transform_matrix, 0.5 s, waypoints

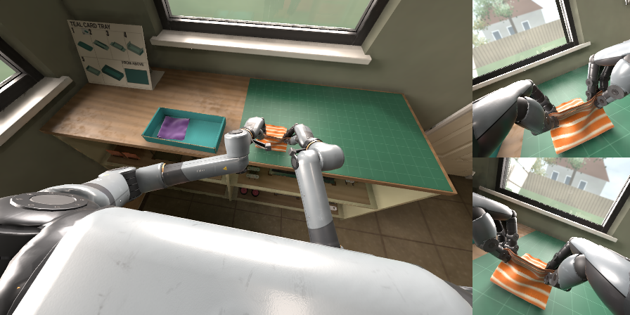R 543 -127 890, 31 34 -89, 94 -1 33, 0, tips 16 38 124, 24 52 125, 6 52 125, -13 48 121. L 548 -26 892, 30 -35 -89, -95 1 -33, 0, tips 16 -36 124, 24 -50 125, 6 -49 125, -13 -48 121. Base. Head 10 60. Camera 116 11 1421, 49 9 -87, 17 -98 0
right matrix: -0.105 0.945 0.310 0.543 0.940 -0.007 0.340 -0.127 0.323 0.327 -0.888 0.890; gripper: 0.000; thumb: 0.016 0.038 0.124; index: 0.024 0.052 0.125; middle: 0.006 0.052 0.125; ring: -0.013 0.048 0.121
left matrix: -0.118 -0.945 0.304 0.548 -0.938 0.006 -0.346 -0.026 0.326 -0.326 -0.887 0.892; gripper: 0.000; thumb: 0.016 -0.036 0.124; index: 0.024 -0.050 0.125; middle: 0.006 -0.049 0.125; ring: -0.013 -0.048 0.121
base: 0.000 0.000 0.000
head: 0.175 1.048

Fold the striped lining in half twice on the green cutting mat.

right matrix: -0.044 0.985 0.170 0.571 0.939 -0.017 0.342 -0.128 0.340 0.174 -0.924 0.887; thumb: 0.018 0.054 0.119; index: 0.023 0.041 0.121; middle: 0.006 0.048 0.123
left matrix: -0.073 -0.985 0.157 0.577 -0.938 0.015 -0.345 -0.027 0.337 -0.173 -0.925 0.889; thumb: 0.018 -0.051 0.119; index: 0.023 -0.041 0.122; middle: 0.006 -0.044 0.123
head: 0.172 1.046
